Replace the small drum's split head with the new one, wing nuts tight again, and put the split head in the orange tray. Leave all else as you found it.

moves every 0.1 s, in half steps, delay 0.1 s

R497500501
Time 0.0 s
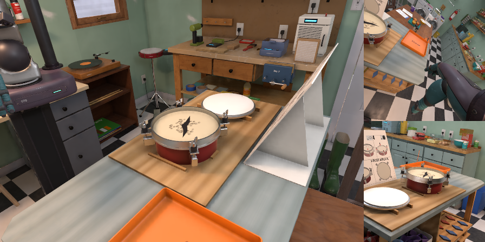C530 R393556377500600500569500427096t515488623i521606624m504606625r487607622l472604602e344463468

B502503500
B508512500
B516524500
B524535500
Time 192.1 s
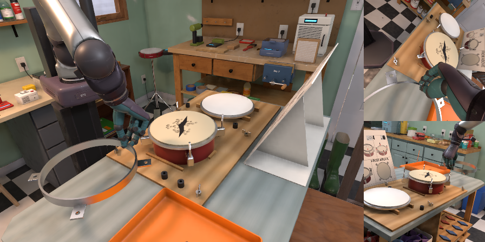C530 R461592377480594474561533572000t514542624i523551625m506553625r490543556l478542551e411485424

R480578485e509540461
R485564494e508534469
R492550499e510528476
R497540503e509522482
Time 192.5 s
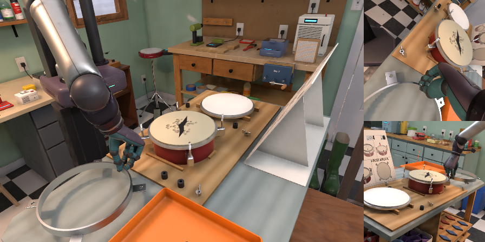C530 R457607373480594474561533572000t514541624i523551625m506553625r490543556l478542551e412492416

R499530504e510518487
R499522504e508514490
R499512502e509508495
Re508504497
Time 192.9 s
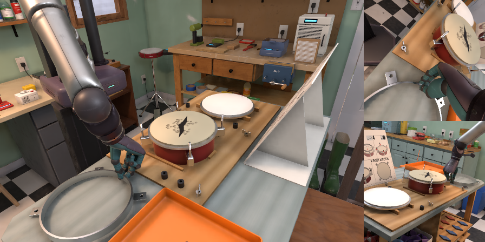C530 R457613373480594474561533572000t514542624i523551625m506553625r490543556l478542551e413495414

Ri496481490
hold
hold
R499498502
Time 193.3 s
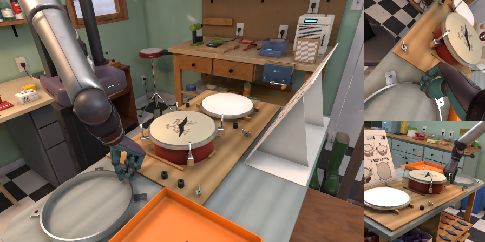C530 R457614373480594474561533572000t514541624i522551625m506553625r490543556l478542551e413495414

hold
hold
hold
R499496502
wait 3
R497500501500500500500t505532483i497486494m499482489
Rt501510496i499496498m500494497
R498502499t500499500i501501500m500501500
Rt500497500i503503500m500504500
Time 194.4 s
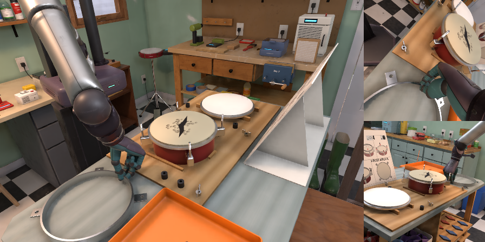C530 R457614373480595474561532572000t514540624i520552625m506553625r490543556l478542551e413495413

Rt500495500i501505500m500506500r500500501
Rt501490500i501511500m500512500r500497503l500498504
Ri502513500m500508500r500498506l500499503
Ri502513501m500507501r500499504l501498506
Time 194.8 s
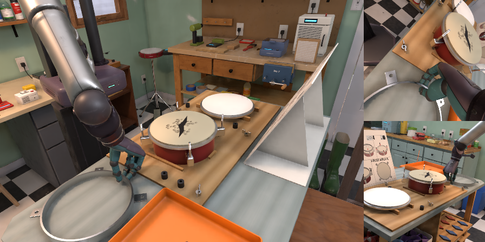C530 R457614372480594474561533572012t514533624i522558624m506561624r490541558l478540553e413495413

Rt500498500i502511501m501504501r500500503l501499504
Rm501504501r500500502l501499504
R500498504i502508502r500500502l500500502
R500484504r500500502l500500502
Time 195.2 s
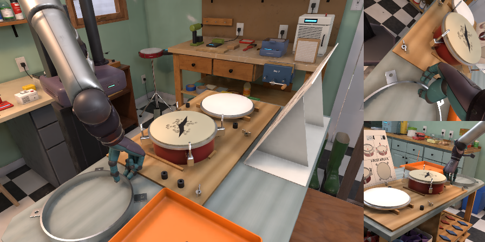C530 R457614372480594473561533572020t515529624i523564623m506564625r490540563l479539558e413495413

R500460504i502507503r500500502
R500424504r500500502
R499392504i499496500m500499500r500500502
R497370503i498494499m500498500
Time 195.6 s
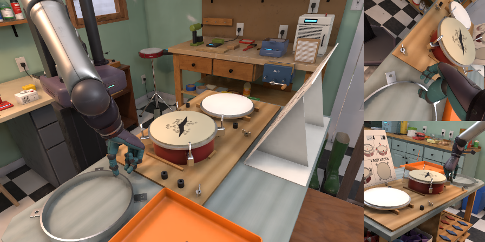C530 R457606373480594473561533572025t515529624i525571626m507566625r490540565l479539560e412492416

R500362506t500501500m500499500
R518366520496500505500t500500501
R540382540490498509500t500498500i500501500m500502500
R566418565483498515500i500501500
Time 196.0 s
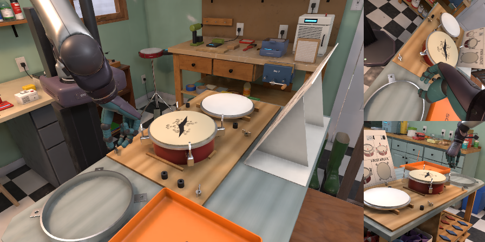C530 R458584374479594472560535572021t515529624i524566625m507565625r490540566l479539560e409483425

R587454584477498519500t500497500i500502500m500502500
R599484598473498524500
R603496602471498523500t500497500i500503500m500502500
R603498604471498523500i500502500
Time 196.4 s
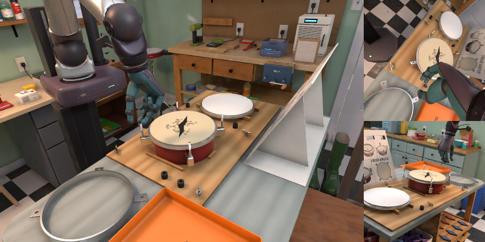C530 R472576387470587460555550567026t514526624i524568625m507567625r490540566l479539560e416477437

R603496604471498523500t501497500i500503500m500503500
R601496603471498523500
R603496604471498523500t500497500i500503500m500503500
R603498604471498523500t500498500
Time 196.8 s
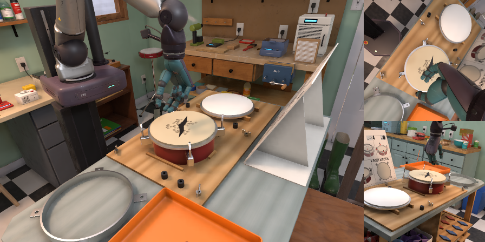C530 R489575404459574446546567558032t515523624i524571625m507570625r490540566l479539560e428477446

R603498604471498523500t500497500i500502500m500503500
R601500603471498523500
R594504598474498522500t500498500i500502500
R579516583475498518500
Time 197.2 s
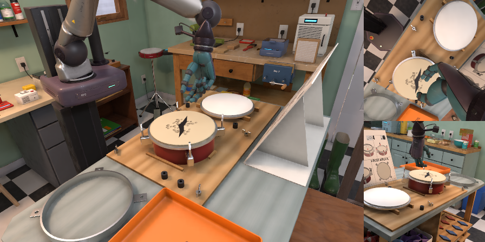C530 R506575421451558435535581546038t515520624i524573625m507574625r490540566l479539560e444483454

R561532568481498516500
R540546546485498511500
R525558529490498509500
R512566518494500504500
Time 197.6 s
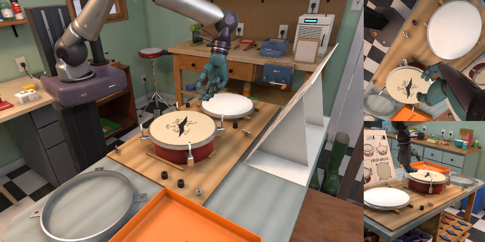C530 R516580432447546429527589537039t515520624i524574626m507574625r490540566l479539560e458493462

R506568511495500502500
R501558507495500502500
R500544504
R499526504
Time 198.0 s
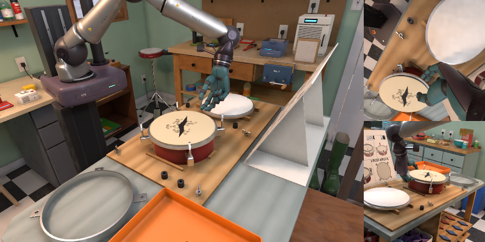C530 R518590434446542428525591534039t515520624i524574626m507574625r490540566l479539560e464499464

hold
hold
hold
R496500499
R497510497
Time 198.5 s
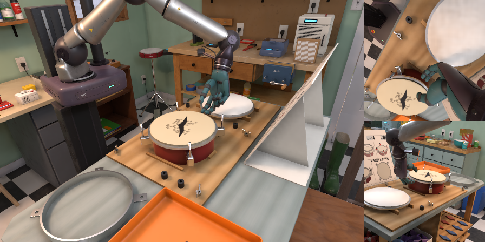C530 R518593434446542427525591534039t515520624i524574626m507574625r490540566l479539560e466501464

R494520493
R488524487
R482518480
R479508477
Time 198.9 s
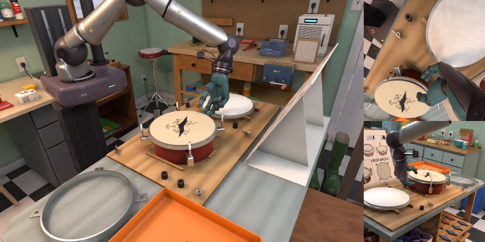C530 R517596432446542427525591534039t515520624i524574626m507574625r490540566l479539560e466502464

R479498477
R485486483
R491474490
R495468496499500502500
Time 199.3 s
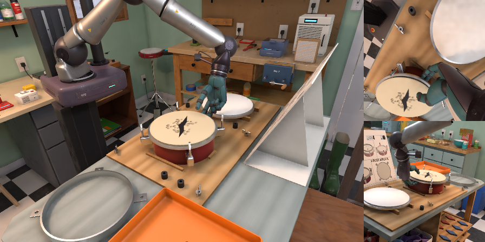C530 R515596429446542427525591534040t515520624i524574626m507575625r490540566l479539560e465501462

R495466496
R493466495497500503500m499499500
R491466490495500502500
R485468483491500505500m499497499
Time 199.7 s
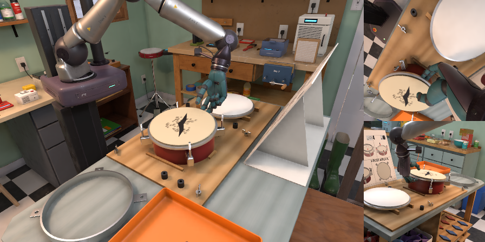C530 R515591429446541427524591533042t515520624i524575626m506578626r490540566l479539560e463499462

R479472477491500507500i500499500m500494499
R474476472487500510500
R478480478485500511500m501499500
R480482479481500514500
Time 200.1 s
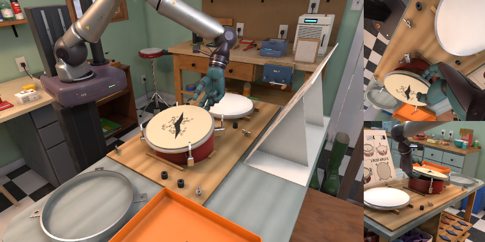C530 R512586425444535425521594528039t515520624i524574626m506573625r490540566l479539560e462497463

R480482479481500514500m500501500
R482480480481500514500
R485482483484500513500t500506500i500494500m500494500
R491494490488500508500t500504500i500496500m500496500
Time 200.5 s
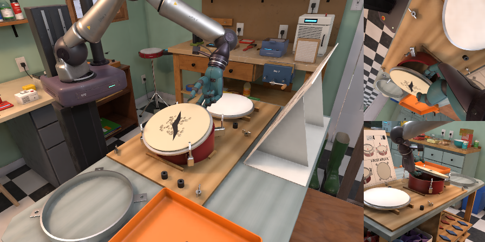C530 R509583421442522422513598518039t515520624i524574626m506574625r490540566l479539560e463498465

R494506498t501511498i499494499m500495499r500500499l500500499
R497516503t502526492i499487496m499489496r500500497l501500497
R499518504t504539483i498479493m499481492
Rt505537480i498479492m499481491r500500497l501501497
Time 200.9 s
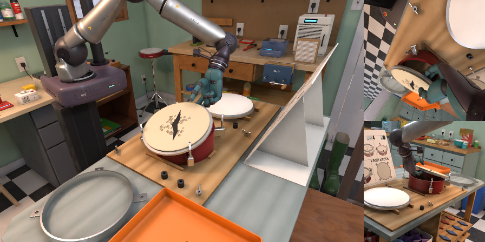C530 R509583421441517421510598514008t516540620i523562623m506563623r490540564l479539558e465500466

Rt504525486i498483494m500485494r500500497l501500497
Ri497482493
Rt504525485i497481493m499485494r500500497l500500498
Rt504529482i497480492m498483492l500500498
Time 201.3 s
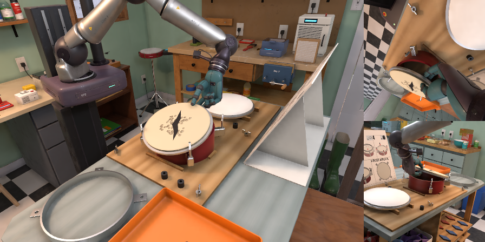C530 R509585421441518421510598514000t517546619i522559623m507558622r490540561l480539555e465501466

Ri497479491r500501497l500500498
Rt504531480i495480491l500501498
hold
Rr499501498
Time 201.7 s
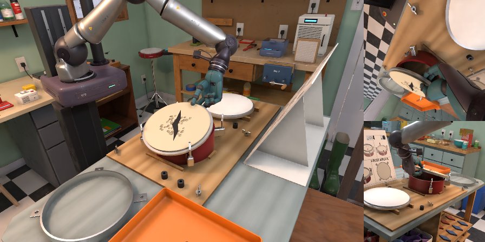C530 R509585421441517421510598514000t517545619i522558624m506557622r490541558l479540552e465501466

hold
Ri501479490r500501499l500501499
hold
R498488499t504531480r500502499l500501499
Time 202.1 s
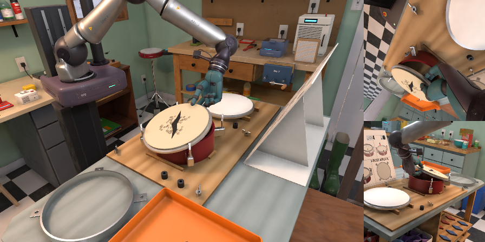C530 R509585421441517421510598514000t518545620i523558624m506556622r490542556l478541551e465501466

R496470499i495481491m499485492
R496450499
R496438499
R497432501
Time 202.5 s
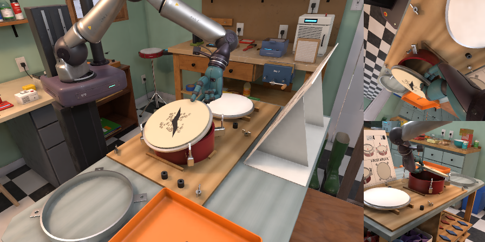C530 R509580421441518421511598514000t517545620i522558624m505556623r490543556l478542551e464499466

R497432501i498479491
R497438503
R495450502
R496466500t502533478i493484492m500484491
